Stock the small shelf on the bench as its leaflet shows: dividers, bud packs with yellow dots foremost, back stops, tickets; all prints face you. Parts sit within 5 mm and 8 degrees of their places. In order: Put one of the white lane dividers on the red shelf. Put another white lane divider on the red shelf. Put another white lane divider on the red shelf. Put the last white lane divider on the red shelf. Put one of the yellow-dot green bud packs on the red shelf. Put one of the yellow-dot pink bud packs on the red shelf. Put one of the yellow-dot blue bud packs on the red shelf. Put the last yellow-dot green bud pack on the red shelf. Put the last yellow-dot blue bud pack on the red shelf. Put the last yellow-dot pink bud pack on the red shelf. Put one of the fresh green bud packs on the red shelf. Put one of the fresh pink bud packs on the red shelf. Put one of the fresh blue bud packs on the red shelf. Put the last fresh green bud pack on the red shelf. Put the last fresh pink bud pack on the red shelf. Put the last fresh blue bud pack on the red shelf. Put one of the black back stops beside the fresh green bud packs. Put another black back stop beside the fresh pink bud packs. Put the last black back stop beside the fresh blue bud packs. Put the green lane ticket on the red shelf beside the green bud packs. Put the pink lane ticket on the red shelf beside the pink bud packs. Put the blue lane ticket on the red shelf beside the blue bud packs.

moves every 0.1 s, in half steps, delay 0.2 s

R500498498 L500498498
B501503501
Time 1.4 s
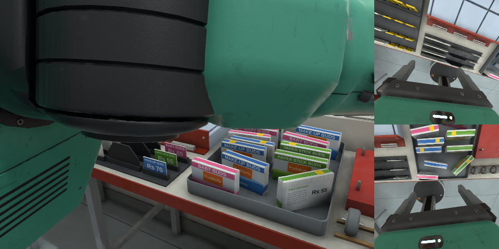C522 R523535383500600499591500459110e585519325 L428534456500600500591500458110e345517439

B503512502
B506524504
B509535506
B511545508
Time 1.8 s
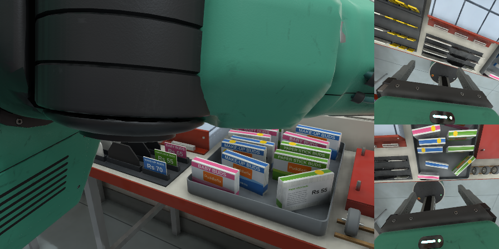C522 R520535386500600499591500459110e581519329 L425533458499600500591501458110e341517442

B513554509
B514560511
B515562511
B516565512
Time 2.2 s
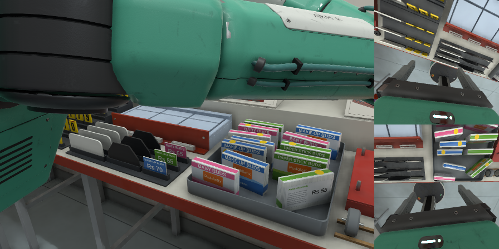C522 R499535403500600499593500462110e562519347 L402534473500600499592500461110e319517453

B516564511
B515561511
B513555510
B511547509
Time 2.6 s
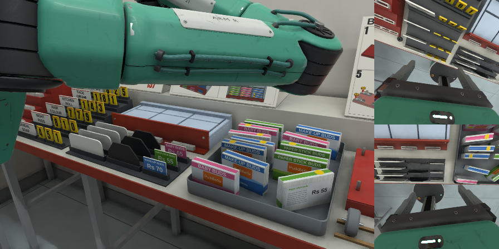C522 R474535423500600499594499465110e539519369 L374534489500600499593500464110e293517467

B509538507
B507528505
B504516503
hold
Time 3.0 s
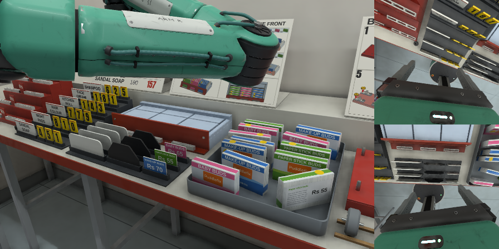C522 R457535434500600499594499467110e524519381 L356534498500600499594500466110e276517474

hold
hold
hold
hold
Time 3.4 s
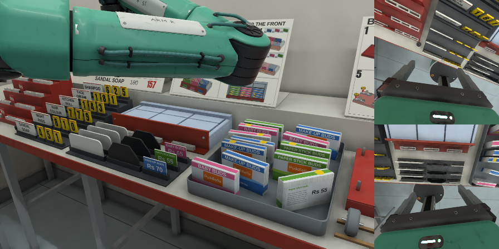C522 R457535435500600499594500467110e523519383 L356533498500600500594500466110e274517475

hold
hold
hold
hold
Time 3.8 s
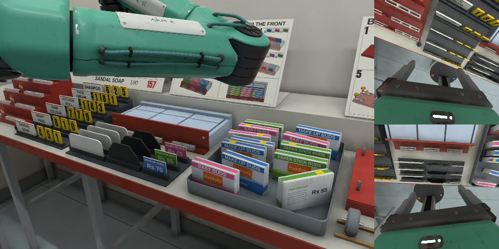C522 R456535435500600499595499467110e523519383 L355534499500600499594500466110e274517475

hold
R496498501500504500460e500494502
R493498505500512500460e503484504
R488498513500526500460e500470510
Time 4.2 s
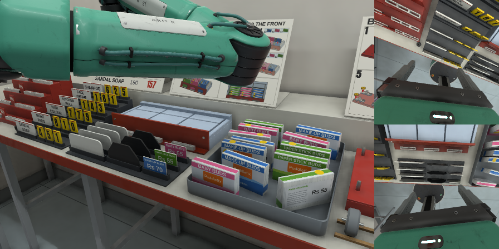C522 R456535435500600499594500466104e523518383 L355534499500600499594500466110e274517475

R480498522500540500460e498456519
R473498530500552500460e498438521
R470498532502560502479e494428522
R472496534502562502500e490432522 Le502498502
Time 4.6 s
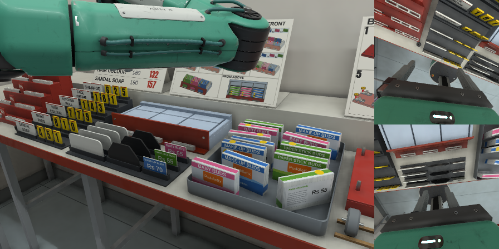C522 R452536440500600499582499442025e522509386 L355534499500600499594500466110e274517475

R472496532500564502500e482454532
R470496534500564502500
R470498534502562500500
R472500534502562500500
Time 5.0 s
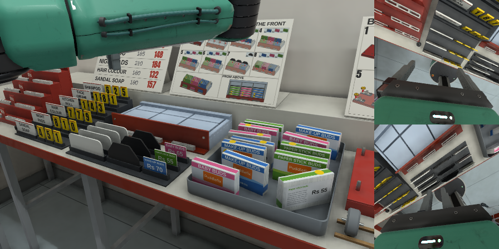C522 R446535447500600499546499411022e519498392 L355534499500600499594500466110e274517475

R472500534500562500500
R472506534500562502500
R470516532500562502500
R472544532500562500500
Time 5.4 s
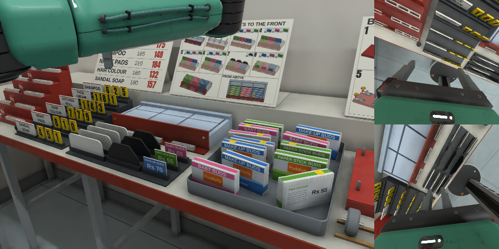C522 R440536455500600499503499400022e514498400 L355534499500600499594500466110e274517475

R474570534502560500500
R477586529502552500500
R482588522500542500500
R487592515500530500500e486544513
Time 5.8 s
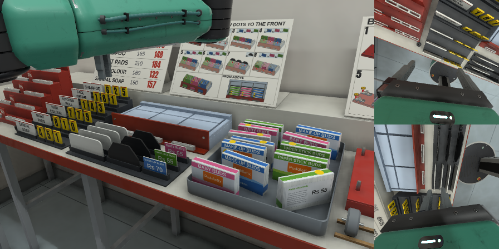C522 R435549462500600500460500408022e509504407 L355534499500600499594500466110e274517475

R494590509502518500500e494540503
R496586503502508500500
R500578498
R500552498
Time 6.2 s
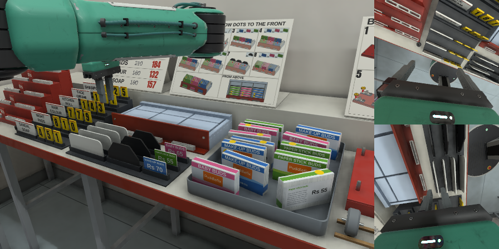C522 R433569465501600499447500415022e507513409 L355534499500600499594500466110e274517475

R502528498
R500510498
hold
hold
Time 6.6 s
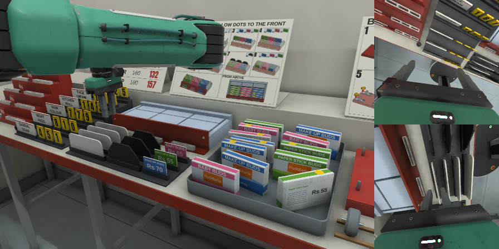C522 R433577465500600500447500415022e507517408 L355534499500600499594500466110e274516475

hold
hold
hold
R501496496
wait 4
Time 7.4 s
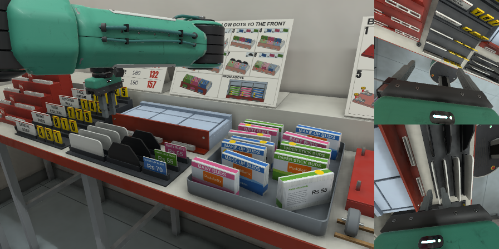C522 R433577465500600500447500415022e507516408 L355534499500600499594500466110e274516475

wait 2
R498504500
R496514501500500502500
R496546501
R500572500
R500564498
R502536498502502500500
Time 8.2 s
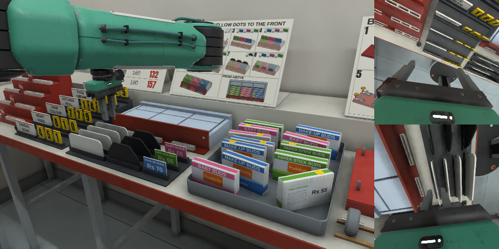C522 R432583465500600500447499415022e506521408 L355534499500600499594500466110e274516475

R500512498
hold
hold
hold
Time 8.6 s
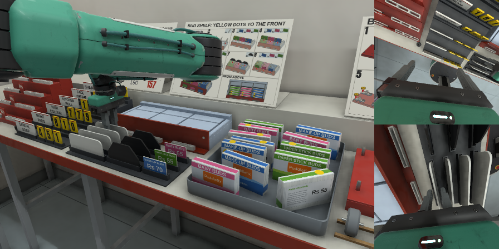C522 R432591465500600500446500416022e506524408 L355534499500600499594500466110e274516475

R502498498500500500478
hold
hold
hold
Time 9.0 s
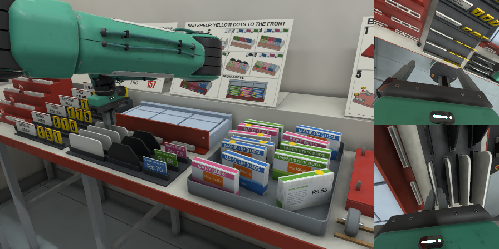C522 R432591465500600500446500416003e506524408 L355534499500600499594500466110e274516475

R500496498
R500486498
R500468500500498500500
R501438504500494500500
R502414512500486500500
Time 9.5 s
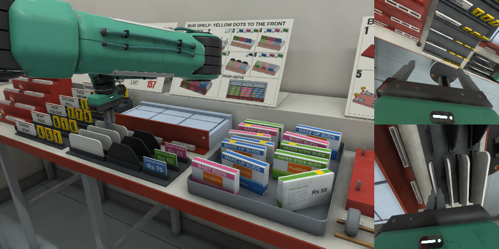C522 R432588465500600500447500415003e506522408 L355534499500600499594500466110e274516475

R505408526500470498500
R506416542500456498500
R508442553500446498500
R510468559499440496500
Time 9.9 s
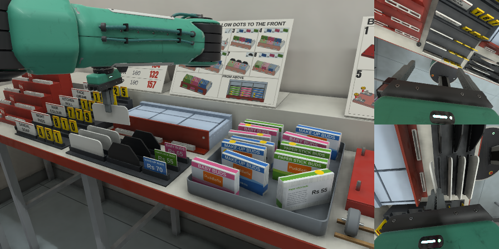C522 R433570471500600500465500406003e505513411 L355534499500600500594500466110e274516475

R510488561501438496500
R510494561502438498500
R510498559502438498500
R512498559502438498500
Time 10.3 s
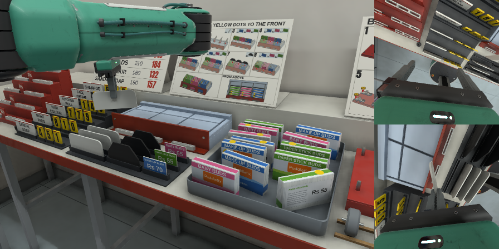C522 R435566484502600500509500400003e499510417 L355534499500600499594500466110e274516475

R510498561504438497500
R510498561504438497500
R512498559503438495500
R511496557504440497500
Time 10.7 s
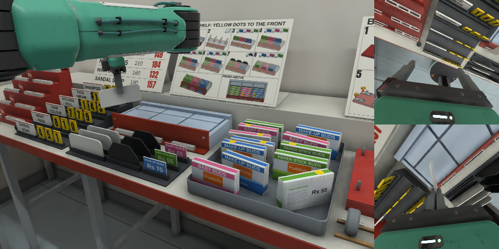C522 R437566498503600502552500415003e493508422 L355534499500600499594500466110e274516475

R508496551504448497500
R508498539504458497500
R505498526502472500500
R505500515502482500500
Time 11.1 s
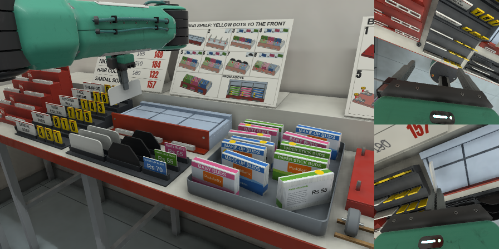C522 R439566509504600505580500440003e487507427 L355534499500600499594500466110e274516475

R501508506
R500520498
R499524496
R502522498
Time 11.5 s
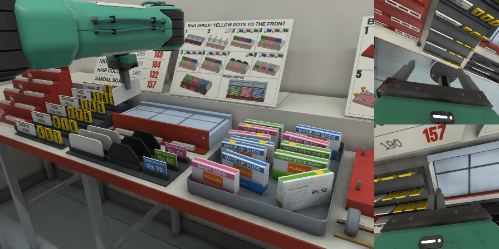C522 R439568511504600506585500447003e485508428 L355534499500600499594500466110e274516475

R502512498
hold
hold
hold
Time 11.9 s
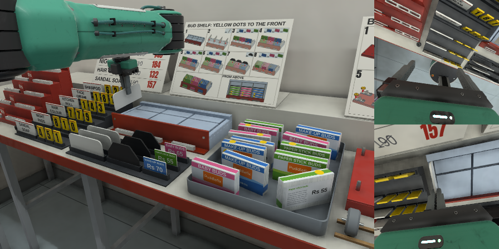C522 R439572511504600506585500447003e485510427 L355534499500600499594500466110e274516475

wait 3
R502508500
R502518502498500500500
R502520500
R499514496
R499512494498500502500
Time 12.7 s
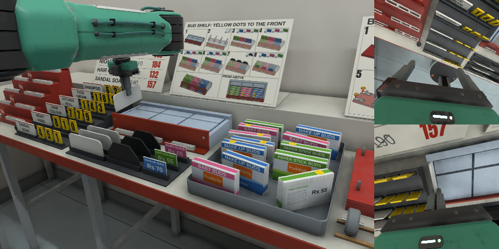C522 R439574512504600505585499447003e484512428 L355534499500600499594500466110e274516475

R501514496495500505500
R502516500493500505500
R502520500493500505500
R502520500494500503500
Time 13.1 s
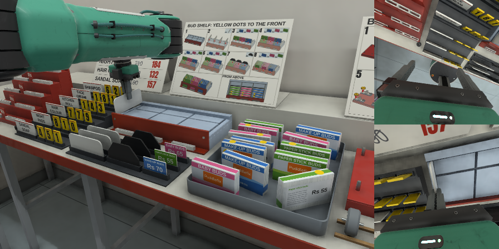C522 R439578512501600502585500447003e483514428 L355534499500600499594500466110e274516475

R502518498
R502510498
hold
hold
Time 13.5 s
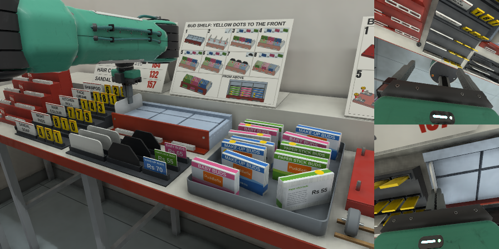C522 R440582512500600499585500447003e482516429 L355534499500600499594500466110e274516475

R502498498500500500519
hold
hold
hold
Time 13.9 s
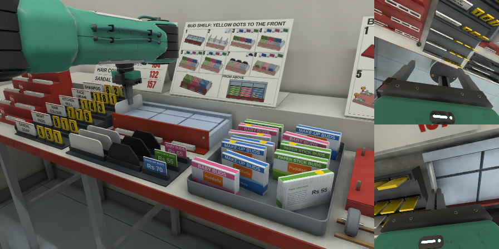C522 R440582512500600499585500447022e482516429 L355534499500600499594500466110e274516475

R499496496
R499482496
R501468496
R500458490500506500500
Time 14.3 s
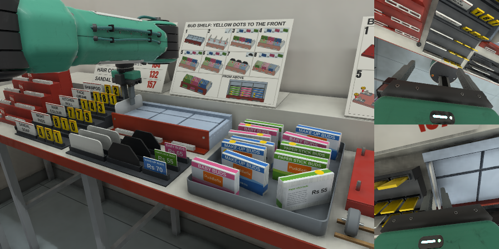C522 R439581512500600499585500447022e482515429 L355534499500600499594500466110e274516475

R498458480500514500500
R493472463500528500500
R489488445500544500500
R487498431500556500500
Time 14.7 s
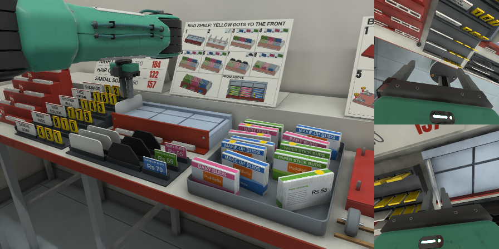C522 R439574508500600499578500438022e486512427 L355534499500600499594500466110e274516475

R485498425500560500500
R483498422500562502500
R483500422500562502500
R483500422498562500500e528502476
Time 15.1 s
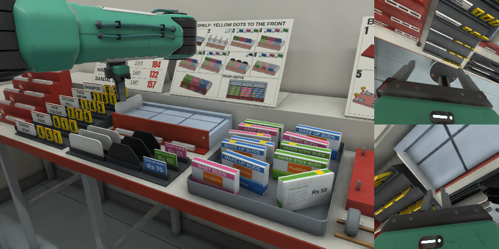C522 R435574493500600500545500411022e495513420 L355534499500600499594500466110e274516475

R483500424498562500500
R483500424498562500500
R483500422498562500500
R483498424500562500500
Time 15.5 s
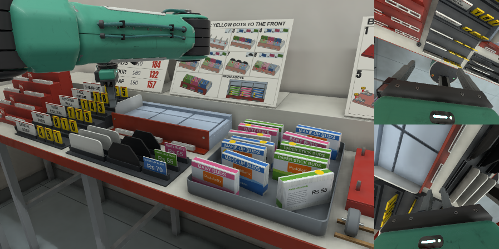C522 R432574477500600500501500400022e502513414 L355534499500600499594500466110e274516475

R486498427500560500500
R488500437498550500500
R490500447498540500500
R491502463500530500500
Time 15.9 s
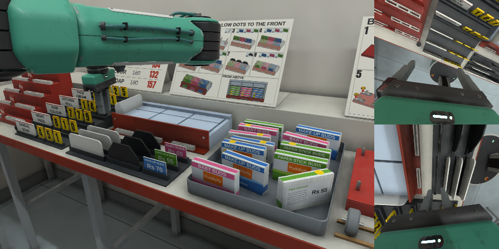C522 R429574463500600501460501408022e506515410 L355534499500600499594500466110e274516475

R496506478500518500500
R498522488
R499538496
R500540498
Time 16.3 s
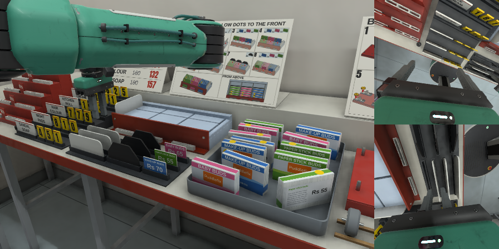C522 R427576457500600500447500415022e507517408 L355534499500600499594500466110e274516475

R502528498
R502512498
hold
hold
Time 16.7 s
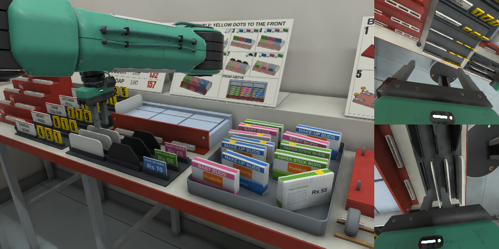C522 R428582457500600500447500415022e507521407 L355534499500600499594500466110e274516475

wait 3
R498502498500502500500
R498508498
R500524498
R502534500
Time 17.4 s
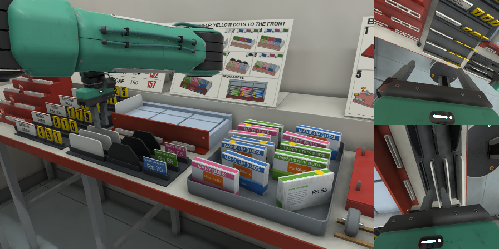C522 R427583457500600500447500415022e506521408 L355534499500600499594500466110e274516475

R500534500
R500524498
R500512498
R502502498
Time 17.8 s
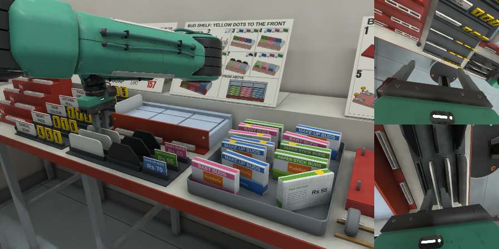C522 R427590458500600500447500415022e505525407 L355534499500600499594500466110e274516475

hold
hold
R500498498500502500478
hold
hold
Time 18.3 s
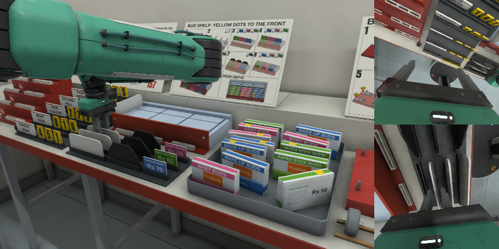C522 R427590457500600500446500416022e506525407 L355534499500600499594500466110e274516475

hold
hold
hold
hold
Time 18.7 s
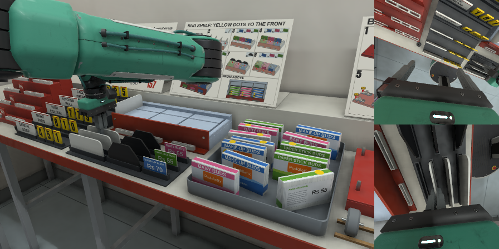C522 R427590458500600500446500416003e506525407 L355534499500600499594500466110e274516475

R500486498
R502466498500498500500
R506438501500494500500
R512416508500486500500
R525408522500470500500
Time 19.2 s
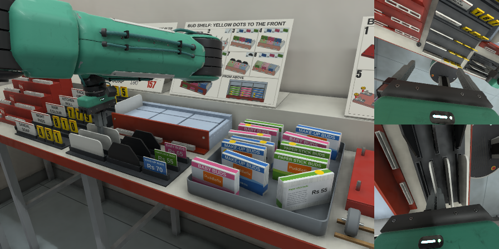C522 R427586458500600500447500415003e506522407 L355534499500600499594500466110e274516475

R539416533500456498500
R549444543499446496500e506456501
R552470547499440496500
R554488548499438496500
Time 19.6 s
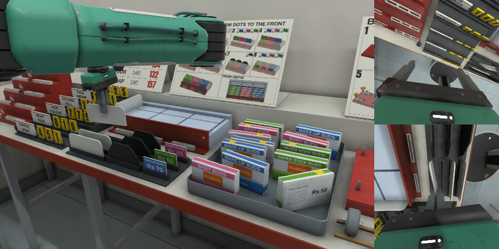C522 R434568463501600500470500405003e508511407 L355534499500600499594500466110e274516475

R554496548502438498500
R554500548502438498500
R554498548501438496500
R552498549503438495500
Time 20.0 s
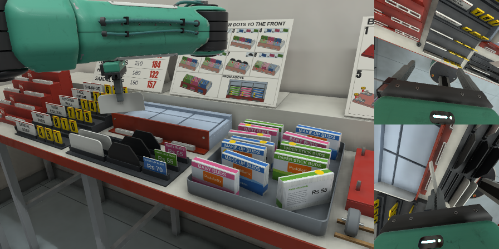C522 R445567474503600500515500401003e509509407 L355534499500600499594500466110e274516475

R552498549504438497500
R552498547504438497500
R550496545504440497500
R545496540504448497500
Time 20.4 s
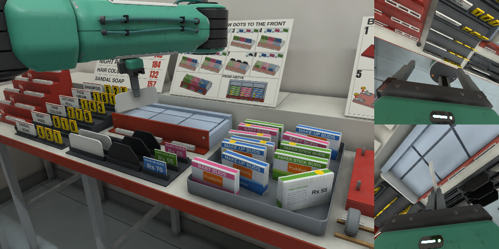C522 R456567485504600503557500417003e509508407 L355534499500600499594500466110e274516475

R535498532502458498500
R525498522502470498500
R514500511502484500500
R505508505502492500500
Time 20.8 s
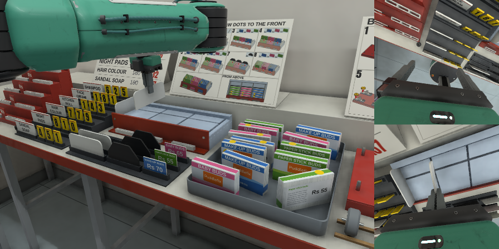C522 R465567494503600505582500443003e508507408 L355534499500600499594500466110e274516475

R500520500
R500524498
R500522498
R500512498
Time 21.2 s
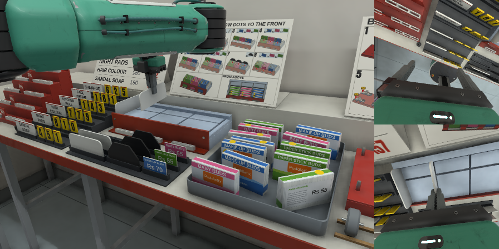C522 R466570495504600506585500447003e508509408 L355534499500600499594500466110e274516475

hold
hold
hold
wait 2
R500508498
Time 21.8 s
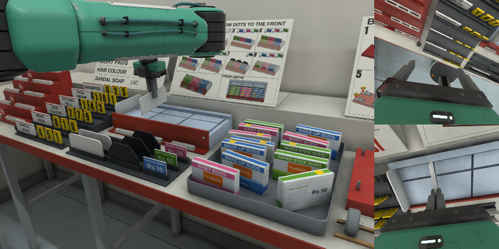C522 R466572495503600506585500447003e508510408 L355534499500600499594500466110e274516475

R500520498498502498500
R497522494
R497514494498500500500
R499510494496500503500
R499512496495500505500
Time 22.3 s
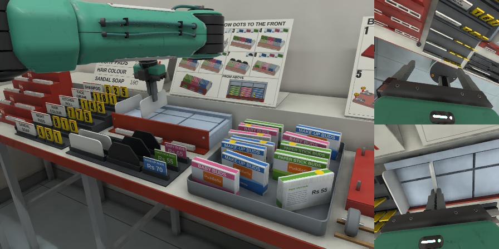C522 R466576495504600505584499446003e507512409 L355534499500600499594500466110e274516475

R500516498493500505500
R500520500493500505500
R500522500494500503500
R502520498
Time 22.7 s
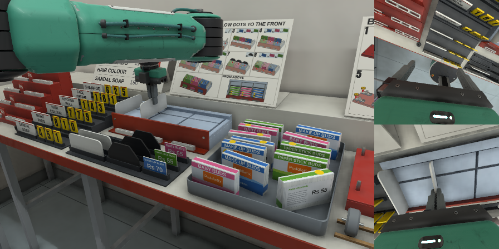C522 R466579495501600501584500446003e506514410 L355534499500600499594500466110e274516475

R502512498
hold
hold
hold
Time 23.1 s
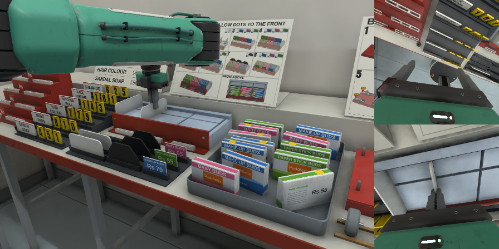C522 R466583495500600499585500447003e505515411 L355534499500600499594500466110e274516475

R500500498500500500519
hold
hold
hold
R499488496
